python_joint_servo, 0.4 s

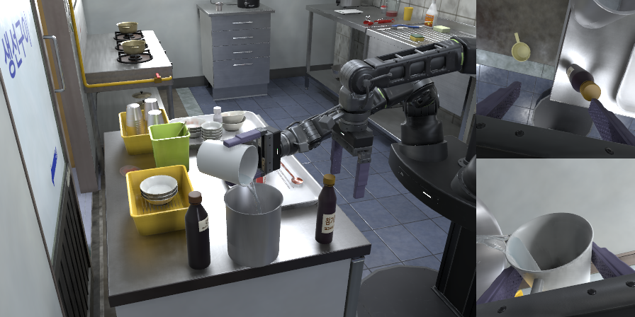R joints -56 74 -62 77 -1 -33 -49, 817 98 256, 94 34 -1, 2 -1 100, 97. L joints -29 26 -27 78 -9 80 6, 549 200 217, 0 0 -100, 0 -100 0, 110. Torso joints 535. Camera 1056 1050 777, -23 -86 -46, -96 27 -1
right.servo_j([-0.982, 1.286, -1.074, 1.336, -0.025, -0.570, -0.847])
right.gripper.move(0.097)
left.servo_j([-0.507, 0.455, -0.472, 1.356, -0.150, 1.402, 0.101])
left.gripper.move(0.110)
torso.move(0.535)

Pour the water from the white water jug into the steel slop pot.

right.servo_j([-1.011, 1.323, -1.118, 1.355, 0.029, -0.607, -0.903])
right.gripper.move(0.088)
